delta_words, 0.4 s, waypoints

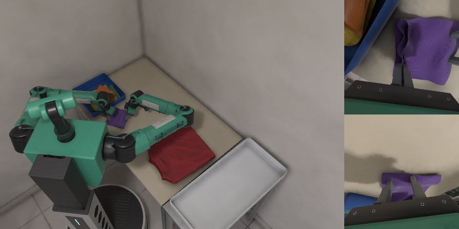R -308 1519 1177, -42 91 1, -2 0 -100, 44. L -428 1523 1150, 0 100 0, 93 0 -37, 3. Base. Camera 1543, 0 79 61, 100 0 0

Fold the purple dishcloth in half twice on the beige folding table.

R left 2 down 4 ccw 1 open 1 L right 1 tipaway 0 open 3 B500500500
